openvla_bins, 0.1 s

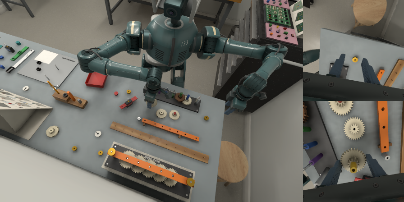R 1 0 822, -6 50 87, -33 81 -49, 62. L 382 36 756, -6 50 86, -33 81 -49, 42. Base. Camera 785, 5 -50 -86

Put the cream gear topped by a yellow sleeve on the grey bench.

127 134 138 128 128 128 112 128 128 128 128 128 128 98 128 128 128
